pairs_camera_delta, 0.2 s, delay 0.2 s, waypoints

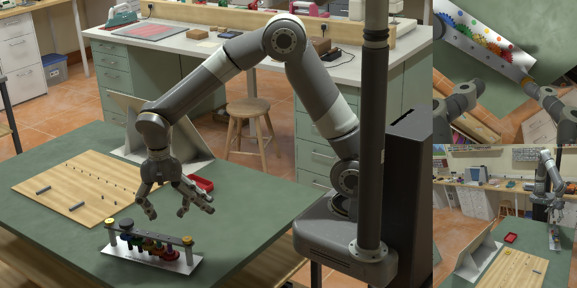R -139 189 1636, 7 90 43, 100 -9 1, 53, tips 0 -40 176, 30 123 159, 0 37 178, -30 123 159. Base. Camera 1042, -8 -90 -43

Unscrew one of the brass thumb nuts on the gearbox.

position x=+18 y=+4 z=-8 rotation rx=+1.0 ry=+13.6 rz=+6.0 grip=-1 thumb thumb_x=+0 thumb_y=+0 thumb_z=+0 index index_x=+0 index_y=+3 index_z=-2 middle middle_x=+0 middle_y=+0 middle_z=+0 ring ring_x=+0 ring_y=+3 ring_z=-2 | base forward=+0 left=+0 turn_left=+0.0
